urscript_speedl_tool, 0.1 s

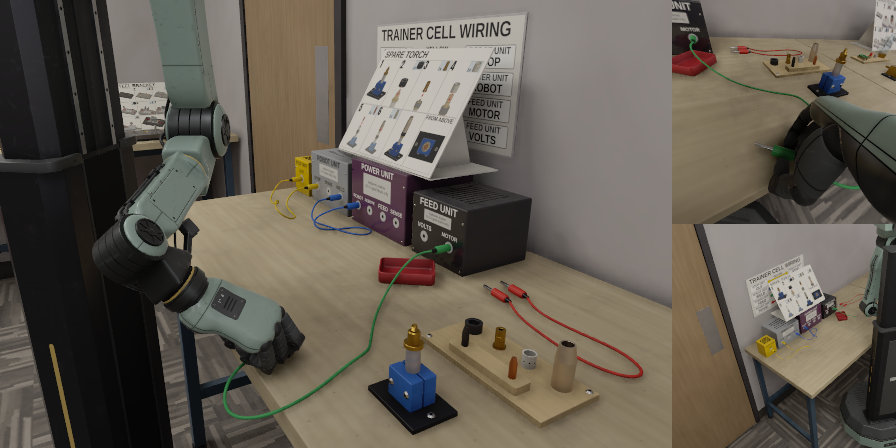R -113 433 678, 10 90 43, 96 3 -28, 12, tips 22 34 128, 24 78 130, 8 52 90, -13 49 79. Base. Camera 430, 0 32 95, 100 1 0

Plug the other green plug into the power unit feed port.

speedl(in_tool([0.000, 0.000, 0.000, 0.00, 0.00, 0.00]), a=5)
rq_move(237)
set_thumb([0.001, 0.025, -0.001])
set_index([0.004, -0.025, -0.004])
set_middle([0.000, 0.000, 0.000])
set_ring([0.000, 0.000, 0.000])
set_base([0.000, 0.000, 0.00])
